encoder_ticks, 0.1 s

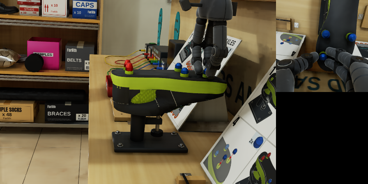R joints 152 19 -140 96 -63 54 60, 752 -173 209, 0 1 -100, -6 100 1, 15, tips 0 -19 177, 15 18 178, -15 18 178. Torso joints 325. Base. Camera 473 -968 359, 14 96 -26, 99 -13 7
3776,2265,450,3137,1333,2665,2730,15,0,-19,177,15,18,178,-15,18,178,325,0,0,2048

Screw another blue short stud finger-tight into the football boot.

3797,2241,407,3142,1390,2685,2469,15,0,-19,177,15,17,178,-15,18,178,325,0,0,2048
